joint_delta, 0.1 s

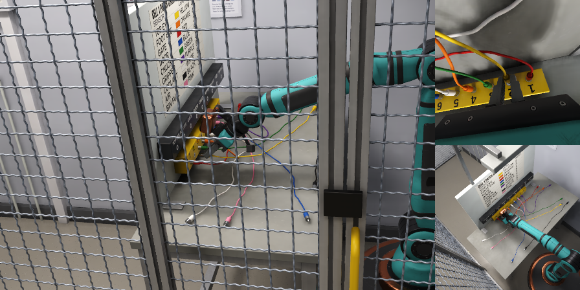R joints -22 -4 115 0 22 0, 710 259 70, 68 27 -68, -37 93 0, 13. Camera -253 1452 901, 54 -70 -47, -82 -57 -9

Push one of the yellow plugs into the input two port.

R500507494496497502487
